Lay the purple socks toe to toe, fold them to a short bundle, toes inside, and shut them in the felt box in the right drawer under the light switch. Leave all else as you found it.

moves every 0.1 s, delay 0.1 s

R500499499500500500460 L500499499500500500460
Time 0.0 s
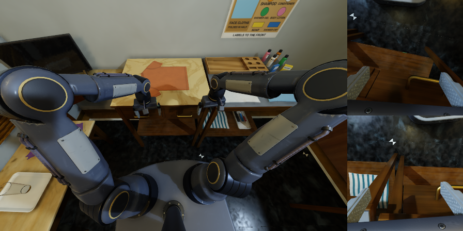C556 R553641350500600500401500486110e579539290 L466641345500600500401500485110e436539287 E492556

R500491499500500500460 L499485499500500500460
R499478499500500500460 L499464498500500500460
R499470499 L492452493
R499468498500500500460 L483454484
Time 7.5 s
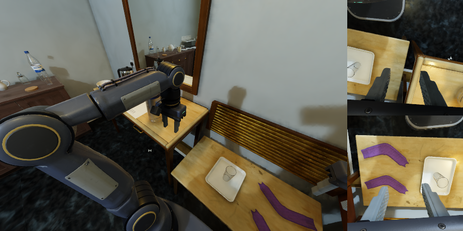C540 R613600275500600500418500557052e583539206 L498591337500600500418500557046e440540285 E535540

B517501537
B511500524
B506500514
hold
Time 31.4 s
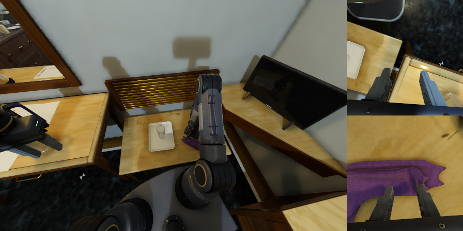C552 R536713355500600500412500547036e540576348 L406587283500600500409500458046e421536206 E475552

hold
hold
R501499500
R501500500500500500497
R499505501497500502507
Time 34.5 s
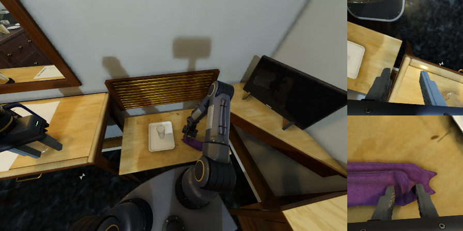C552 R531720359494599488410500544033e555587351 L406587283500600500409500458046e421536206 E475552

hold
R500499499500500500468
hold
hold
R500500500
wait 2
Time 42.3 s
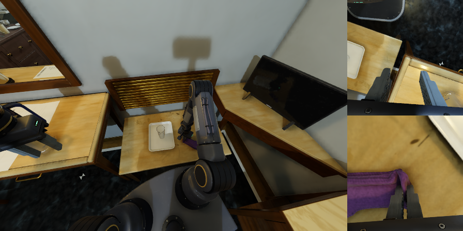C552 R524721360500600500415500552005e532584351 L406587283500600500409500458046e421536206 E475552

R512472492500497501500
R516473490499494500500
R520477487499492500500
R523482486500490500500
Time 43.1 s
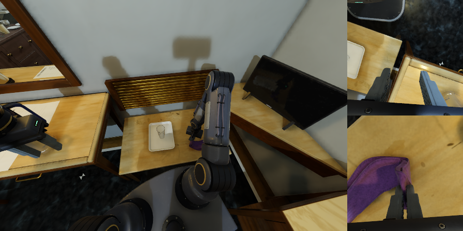C552 R541707351500600500405500531005e549571344 L406587283500600500409500458046e421536207 E475552

R521516495500492500500
R514518497500496500500
R509519498
R506517498
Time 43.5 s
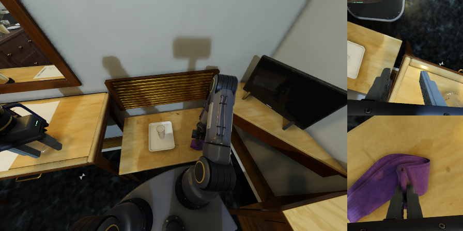C552 R549714349500600499402500522005e552578348 L406587283500600500409500458046e421536207 E475552

R502511499
R501503500
hold
hold
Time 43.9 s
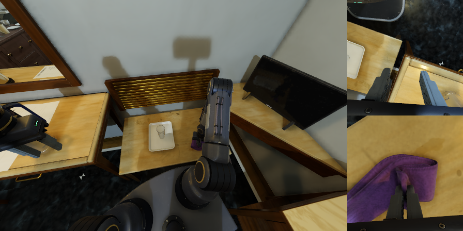C552 R550718349500600500402500522005e551581349 L406587283500600500409500458046e421536206 E475552

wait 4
R500499499500499500526
hold
hold
R500500500
hold
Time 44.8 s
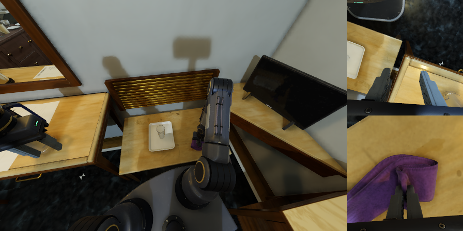C552 R550718349500600499402500521005e551581349 L406587283500600500409500458046e421536206 E475552

hold
hold
hold
hold
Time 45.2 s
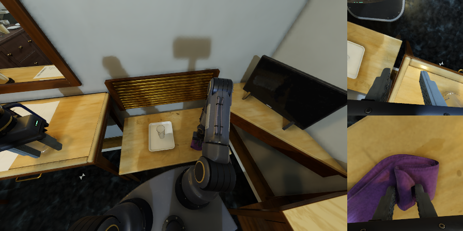C552 R550718349500600499402500521031e551581349 L406587283500600500409500458046e421536206 E475552

R507497498
R515493496501500500500
R521494494
R523497494
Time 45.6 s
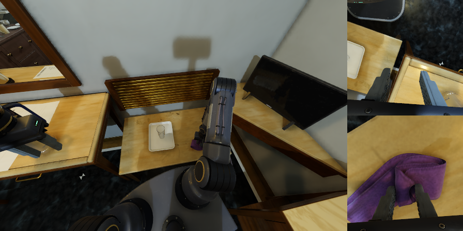C552 R556716348500600500402500521031e556579347 L406587283500600500409500458046e421536207 E475552

R524497494
R526493494
R525483497500497500500
R523474500500492500500e549479464
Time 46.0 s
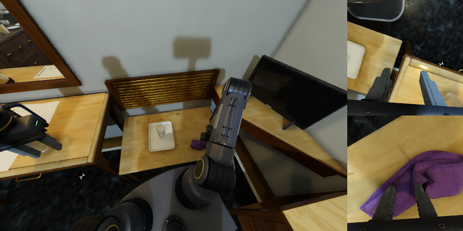C552 R565714346500600500402500520031e566578344 L406587283500600500409500458046e421536206 E475552

R525478506500483500500e551488462
R528491513500473500500e546503469
R527501516500468500500e539514476
R527503516500468500500
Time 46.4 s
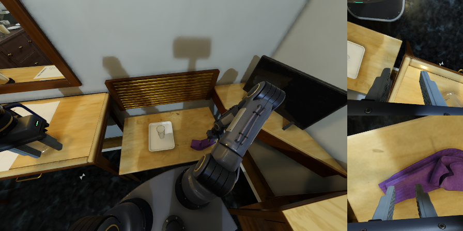C552 R577708351500600500401500484031e590576327 L406587283500600500409500458046e421536207 E475552

R519501511501477500500
hold
hold
hold
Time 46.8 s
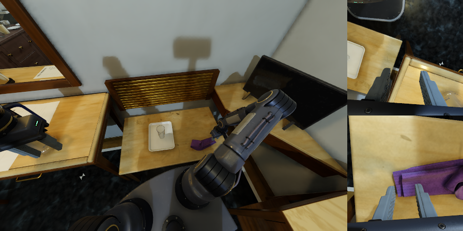C552 R582708354499600500406500465031e595578324 L406587283500600500409500458046e421536207 E475552

R498508502500500500526
R496517504
R494521505
R495519504500500499500
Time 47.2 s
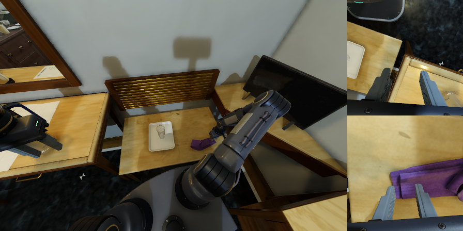C552 R581715355499600500407499465031e594584328 L406587283500600500409500458046e421536207 E475552

R497516502
R498513500
R500511500
R500509500
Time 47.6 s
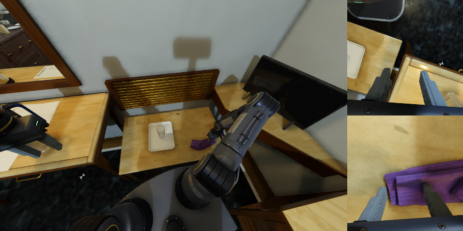C552 R580721356500600500407500464057e592589332 L406587283500600500409500458046e421536207 E475552

R500505499
hold
hold
hold
R500501500500501500460
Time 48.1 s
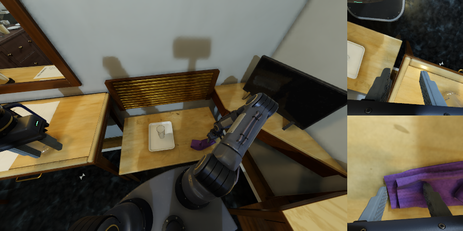C552 R580722356500600500407500464057e592590332 L406587283500600500409500458046e421536207 E475552

R500501500500501500460
R500501499500500499460
R501501499500500499460
R501501500500500499466
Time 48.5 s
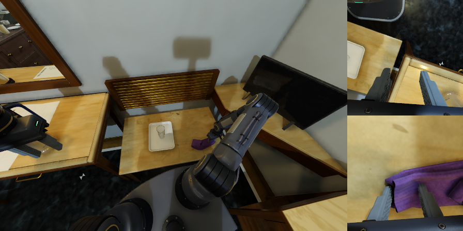C552 R580722356500600500406500465027e592590332 L406587283500600500409500458046e421536207 E475552

hold
hold
hold
hold
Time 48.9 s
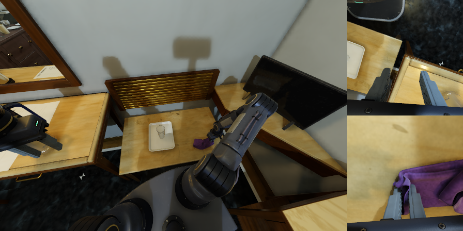C552 R580722356500600499406500465005e592590332 L406587283500600500409500458046e421536207 E475552

hold
R499494498
R496480497e500483493
R489471496500502500500
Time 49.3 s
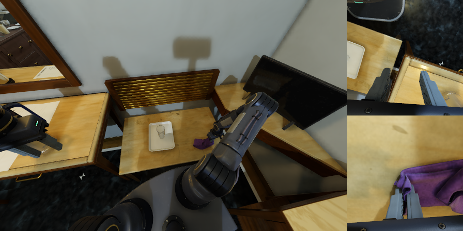C552 R579719355500600500406500465005e592587331 L406587283500600500409500458046e421536206 E475552

R483471493500505500500
R476475492500507500500
R473479490500508500500
R470486491500509500500
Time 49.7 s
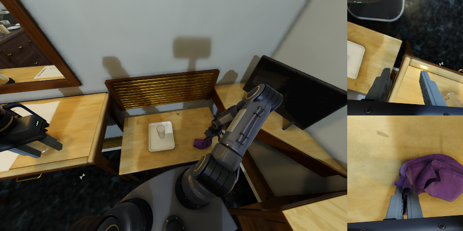C552 R570708352501600500403500474005e584575331 L406587283500600500409500458046e421536207 E475552

R468494494500511500500
R468501496500512501500
R472508498499511500500
R478515498499508500500e475512520
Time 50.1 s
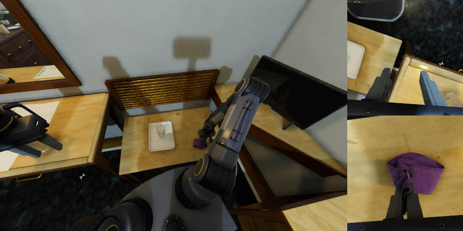C552 R557708351500600499401500490005e572574339 L406587283500600500409500458046e421536207 E475552

R486519500e479515518
R494515499e485512513
Re492506506
R500501500
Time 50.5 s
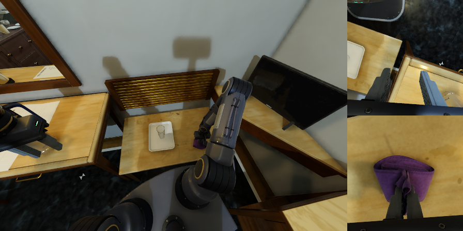C552 R553714351500600499400500492005e565578344 L406587283500600500409500458046e421536206 E475552

hold
hold
R500499499501500500525
hold
hold
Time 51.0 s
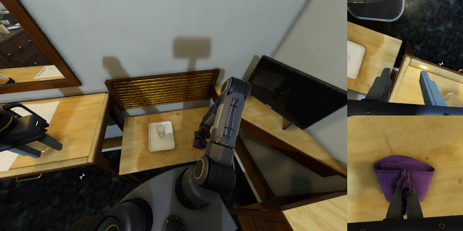C552 R553714351500600500400500492005e564578344 L406587283500600500409500458046e421536206 E475552

hold
hold
hold
R494499500
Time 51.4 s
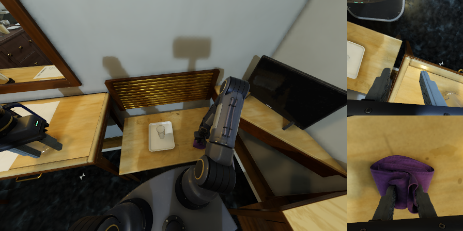C552 R553714351500600500400500492030e564578344 L406587283500600500409500458046e421536206 E475552

R484499500e487499504
R476498499
R474497499
R478488499501499500500
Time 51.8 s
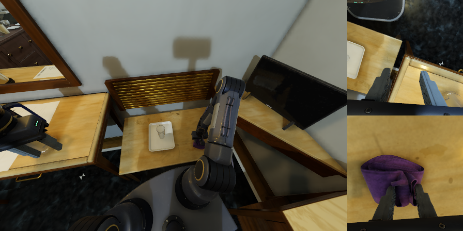C552 R546713351500600500400500492030e555577346 L406587283500600500409500458046e421536207 E475552

R487474499501496500500
R497472499500487500500
R508483499500474500500
R514494499500464501500
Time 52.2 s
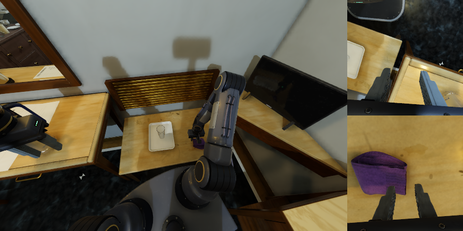C552 R542704351500600501402500479030e561570341 L406587283500600500409500458046e421536207 E475552

R517498499500461501500
R519499500500460500500
R518499500500460500500
R518499500500461500500
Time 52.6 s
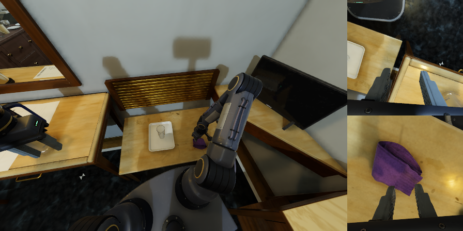C552 R549704351499600500430500429030e572571337 L406587283500600500409500458046e421536207 E475552

R519499500500461500500
R518499500500461500500
R518499500501460500500
R514499499501469500500
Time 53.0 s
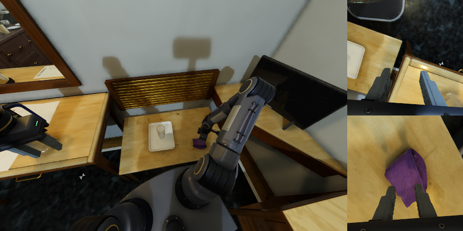C552 R557704351499600500480500402030e581573332 L406587283500600500409500458046e421536207 E475552

R507499499500485500500
hold
hold
hold
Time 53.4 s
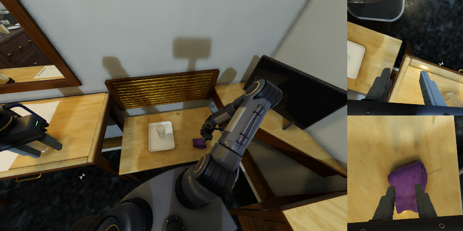C552 R559704351499600500501500400030e583573331 L406587283500600500409500458046e421536207 E475552

R496503499500500500540e500503503
R493506497500500500540e496506507
R492508497501500499540e493506510
R492508497501500499540e491506510
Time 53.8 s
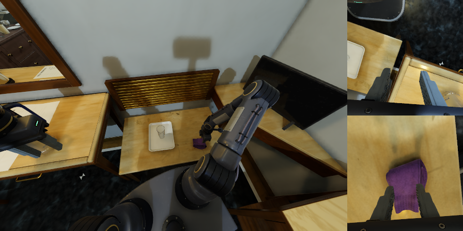C552 R557706350500600500501500400049e582575333 L406587283500600500409500458046e421536207 E475552

R493512497500500500540
R495517498500500500540
R497524499500500500533
R499527500
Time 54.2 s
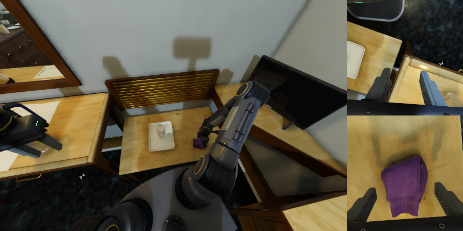C552 R555714350500600500501500400106e579581339 L406587283500600500409500458046e421536207 E475552

R500524499
R500517499
R500509500
hold
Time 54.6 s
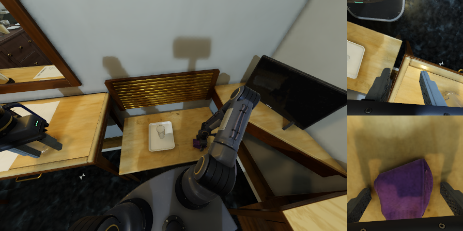C552 R555722349500600500501500400110e578589342 L406587283500600500409500458046e421536206 E475552

hold
R500499499
hold
R500499499500500500460
R500499499500500500460
R500499499500500500460
hold
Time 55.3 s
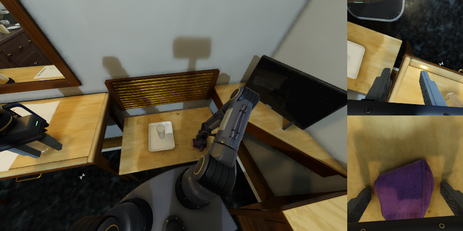C552 R555722349500600500501500400103e578589342 L406587283500600500409500458046e421536207 E475552

R500499500501500500460
R500499500501500500460
R500499499500500500490
R500499499500500500490
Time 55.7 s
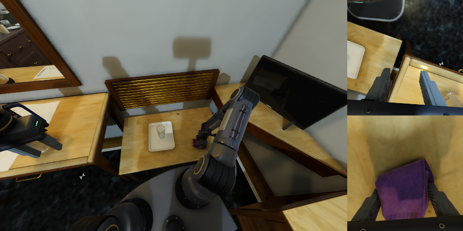C552 R555722349500600500501500400058e578589342 L406587283500600500409500458046e421536207 E475552

R500500500500500500490
R500500500500500500490
R500499499500500500490
R500499499500500500490
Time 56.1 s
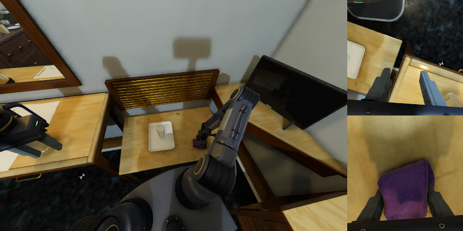C552 R555722349500600500501500400054e578589342 L406587283500600500409500458046e421536207 E475552

R500499499500500500490
R500499500500500500490
R500499500500500500490
R500499499500500500490
